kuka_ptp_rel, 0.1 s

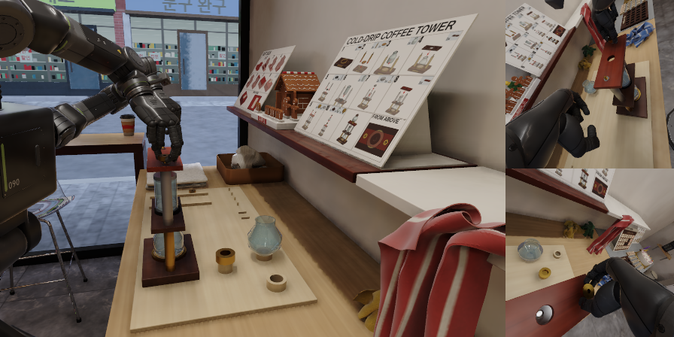R joints 145 9 -111 101 104 -88 114, 436 -13 1095, 0 0 -100, 83 -55 0, 26, tips 16 24 125, 23 65 126, 6 65 126, -10 43 56, -22 42 51. L joints 146 77 -106 126 108 -74 18, 362 254 1093, 0 0 -100, -82 57 0, 11, tips 17 -28 107, 17 -65 108, 7 -43 74, -10 -40 66, -22 -39 59. Torso joints 235. Base. Camera 642 -770 1281, 0 96 -27, 100 1 2

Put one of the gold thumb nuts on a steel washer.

R: PTP_REL {A1 -1.78, A2 4.44, A3 1.85, A4 2.86, A5 -3.21, A6 4.87, A7 -10.30}
R: GRIP(29.8)
R: SET_thumb({thumb_x 0.0, thumb_y -0.9, thumb_z 0.0})
R: SET_index({index_x 0.6, index_y 1.8, index_z -0.1})
L: PTP_REL {A1 -0.03, A2 0.04, A3 -0.02, A4 -0.02, A5 -0.01, A6 0.01, A7 -0.06}
L: GRIP(11.4)
